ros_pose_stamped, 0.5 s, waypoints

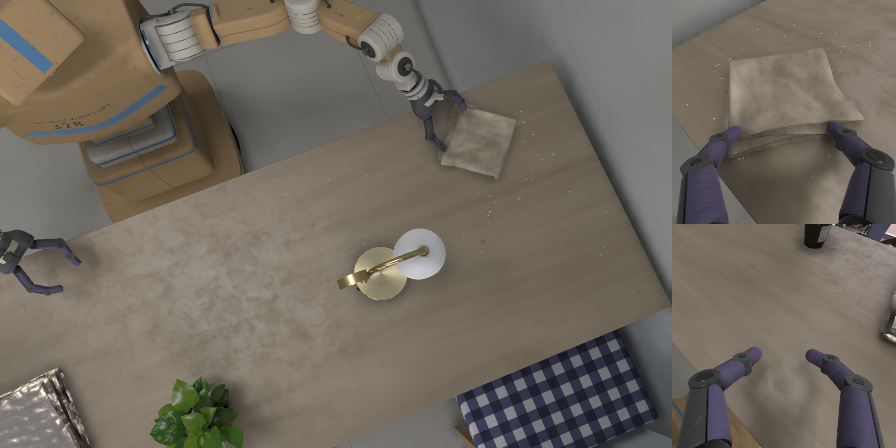R 486 -141 837, 56 44 -70, 62 -79 0, 50, tips 0 -33 146, 0 33 146. L 466 809 767, 55 50 -67, 66 -75 -1, 98, tips 0 58 146, 0 -57 147. Camera 772 382 1937, -16 6 -99, 37 93 0
right_pose: {position: {x: 0.4862, y: -0.1414, z: 0.8367}, orientation: {x: -0.871, y: -0.300, z: -0.367, w: 0.127}}
right_gripper: {position: 0.0498}
right_thumb: {thumb_x: 0.0000, thumb_y: -0.0334, thumb_z: 0.1456}
right_index: {index_x: 0.0000, index_y: 0.0330, index_z: 0.1463}
left_pose: {position: {x: 0.4656, y: 0.8093, z: 0.7668}, orientation: {x: -0.855, y: -0.321, z: -0.379, w: 0.148}}
left_gripper: {position: 0.0983}
left_thumb: {thumb_x: 0.0000, thumb_y: 0.0576, thumb_z: 0.1459}
left_index: {index_x: 0.0000, index_y: -0.0572, index_z: 0.1467}

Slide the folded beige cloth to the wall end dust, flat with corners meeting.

right_pose: {position: {x: 0.4863, y: -0.1413, z: 0.8366}, orientation: {x: -0.871, y: -0.300, z: -0.367, w: 0.127}}
right_gripper: {position: 0.0501}
right_thumb: {thumb_x: 0.0000, thumb_y: -0.0336, thumb_z: 0.1456}
right_index: {index_x: 0.0000, index_y: 0.0327, index_z: 0.1461}
left_pose: {position: {x: 0.4657, y: 0.8094, z: 0.7647}, orientation: {x: -0.856, y: -0.320, z: -0.377, w: 0.149}}
left_gripper: {position: 0.0788}
left_thumb: {thumb_x: 0.0000, thumb_y: 0.0499, thumb_z: 0.1470}
left_index: {index_x: 0.0000, index_y: -0.0459, index_z: 0.1477}
